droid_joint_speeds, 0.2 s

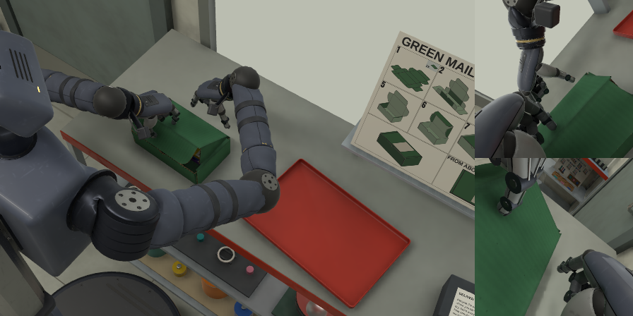R joints 58 21 -64 72 -94 66 130, 567 -20 65, 0 0 -100, 3 100 0, 72, tips 15 -12 123, 15 106 124, 6 43 74, -10 40 66, -21 39 60. L joints 46 24 -69 129 16 -99 61, 425 16 131, 10 2 -100, -96 28 -8, 30, tips 15 -16 124, 15 -77 126, 6 -43 74, -10 -40 66, -21 -39 60. Torso joints 735. Base. Camera -230 -676 1370, 46 32 -83, 58 -81 1

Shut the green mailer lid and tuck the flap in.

[-0.05, -0.08, -0.07, 0.07, -0.12, -0.10, 0.16, 0.25, 0.000, 0.000, 0.000, 0.000, 0.000, 0.000, 0.000, 0.000, 0.000, 0.000, 0.000, 0.000, 0.000, 0.000, 0.000, -0.01, 0.04, 0.01, 0.02, -0.02, 0.04, 0.00, 0.70, 0.000, 0.000, 0.000, 0.000, 0.000, 0.000, 0.000, 0.000, 0.000, 0.000, 0.000, 0.000, 0.000, 0.000, 0.000, 0.000, 0.000, 0.000, 0.00]
